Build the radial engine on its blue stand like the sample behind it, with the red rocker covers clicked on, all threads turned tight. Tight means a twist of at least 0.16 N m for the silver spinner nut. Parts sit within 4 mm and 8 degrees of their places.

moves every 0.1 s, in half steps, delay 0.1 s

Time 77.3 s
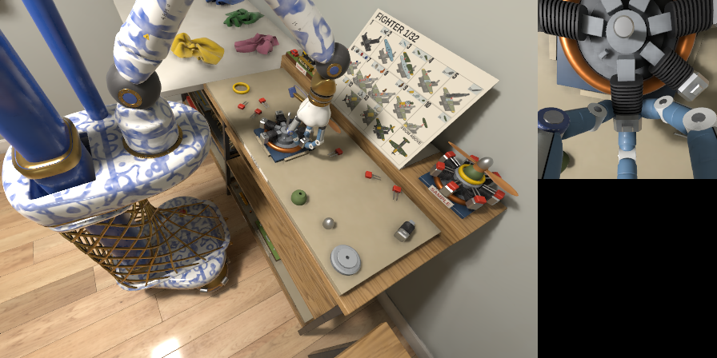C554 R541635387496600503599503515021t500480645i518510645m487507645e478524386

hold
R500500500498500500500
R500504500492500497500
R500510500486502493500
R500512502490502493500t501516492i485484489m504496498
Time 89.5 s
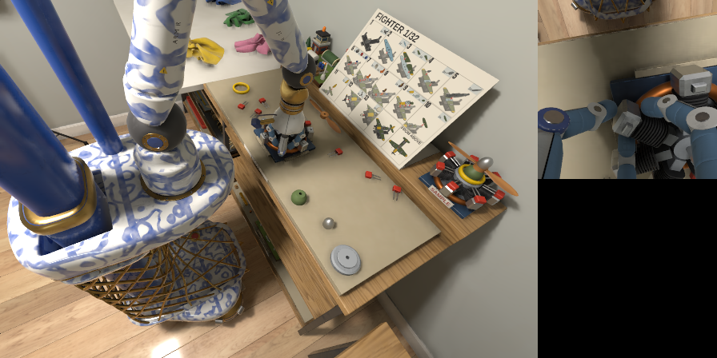C554 R525639382500600504521496598030t500480645i521512646m479512646e477515356

R503458492t500493500i504502500m495503500
R507452482t500486501i510506501m490505501
R519460461500502500500t500481501i515508501m485508501
R531474432t500480501i517510501m483509501
R538486413t500484500i513508500m487508500
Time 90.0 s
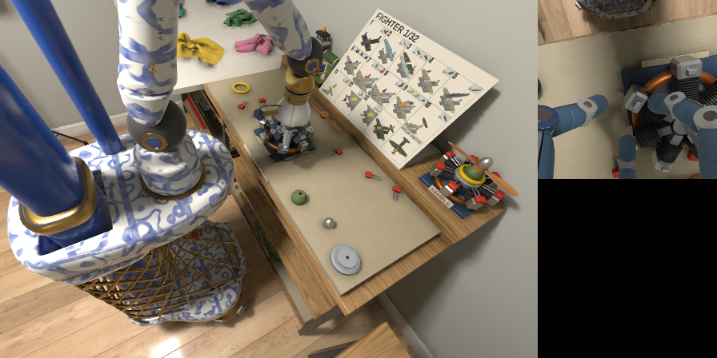C554 R527629378500600505522496598052t500467646i529517646m470517646e469513354

R541494405498504500500i508505500m493504500
R543500401m497502500
R545506401496504502500
R545510401496506502500
R543514401496506500500
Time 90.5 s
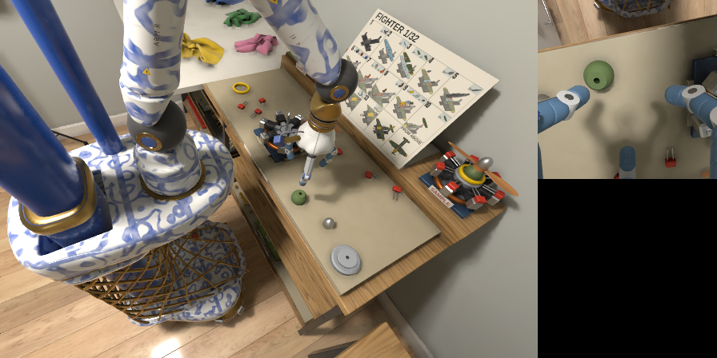C554 R538628353499600504524496597081t500451646i542524647m458524647e475514350

R543516401
R543516401496504500500
R543518403496506500500
R543522403
R543524405498504498500
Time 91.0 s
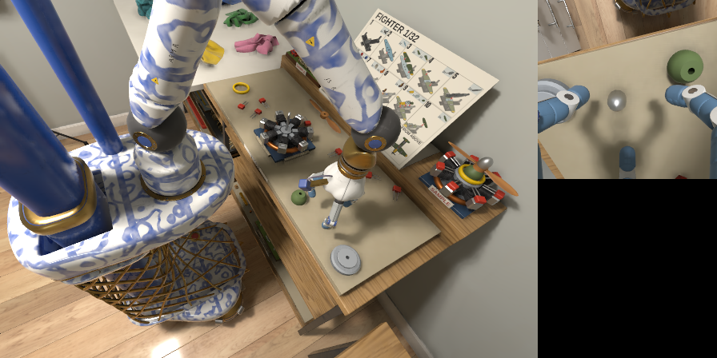C554 R549631328499600503528498596082t500451646i542524647m458524647e489520341

R541526411
R533526426496502500500
R524524448
R514516471
R507506488
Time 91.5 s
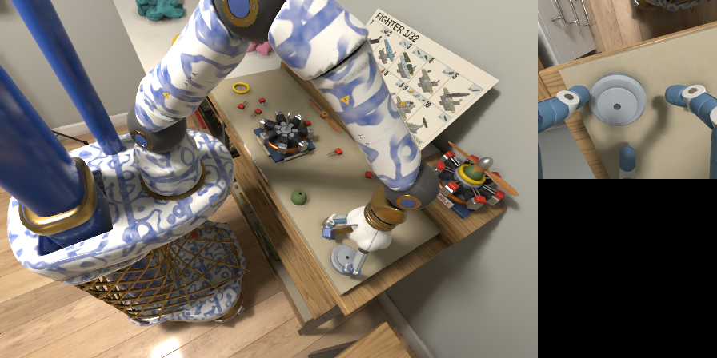C554 R560639304499600501531499595082t500451646i542524647m458524647e501528331

hold
R500500502
hold
hold
R500516500
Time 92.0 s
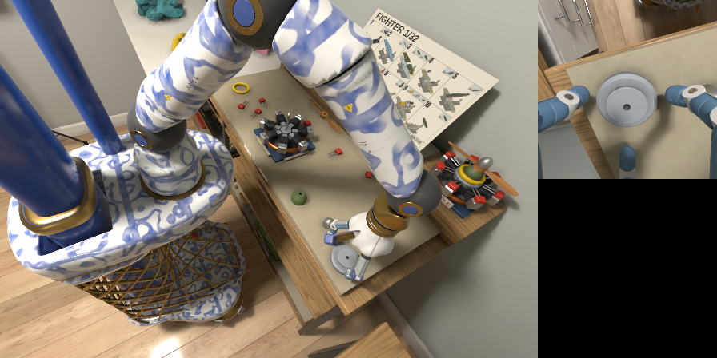C554 R561640303499600501531499595082t500451646i542524647m458524647e501529330

R500532500
R500536500
R500530500t500503500i498499500m502499500
R500518500t500505500i496497500m504497500
Rt500505500
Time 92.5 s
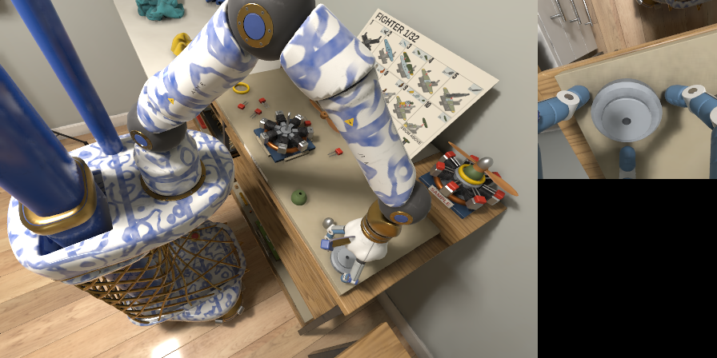C554 R561646303499600501531500595081t500452646i542524647m458524647e504532329

Rt500505500i496498500m504497500
Rt500505500i496498500m504498500
R500504500500500500500i496498500m505498500
Ri495497500m505498500
hold
